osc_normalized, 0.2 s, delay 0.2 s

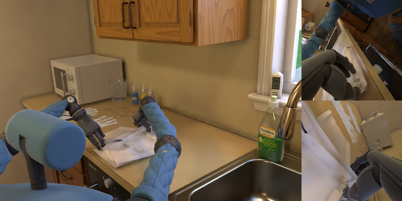R 852 -157 953, 39 -22 -89, 68 72 12, 33, tips 17 22 124, 26 71 124, 6 72 124, -13 40 66. L 664 27 954, 24 -29 -93, 69 72 -5, 33, tips 17 -22 123, 26 -72 125, 6 -72 124, -13 -40 66. Camera -446 -391 1499, 94 14 -29, 14 -99 -5

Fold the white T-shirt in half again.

[-0.025, -0.002, 0.141, 0.000, 0.000, 0.000, 0.27, 0.000, 0.000, 0.000, 0.000, 0.000, 0.000, 0.000, 0.000, 0.000, 0.000, 0.000, 0.000, 0.003, 0.000, 0.140, 0.000, 0.000, 0.000, 0.27, 0.000, 0.000, 0.000, 0.000, 0.000, 0.000, 0.000, 0.000, 0.000, 0.000, 0.000, 0.000]
